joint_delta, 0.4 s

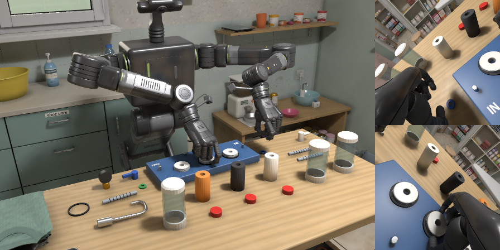R joints 109 24 -114 105 -121 57 -98, 515 -26 32, 0 0 -100, 97 24 0, 33, tips 15 13 112, 15 79 112, 6 44 65, -10 42 58, -22 41 53. L joints 97 55 -94 116 58 -69 64, 505 204 60, 0 0 -100, -100 7 0, 21, tips 17 -22 107, 17 -72 108, 6 -44 74, -10 -40 66, -21 -39 60. Torso joints 246. Camera 1400 -473 576, -85 37 -39, 41 91 -3

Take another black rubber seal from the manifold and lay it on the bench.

R502499502501503502500484t501504499i500497499m500500501r500499500l500500500 L500500500501500500500499t500500500i500500500m500500500r500500499l500500500
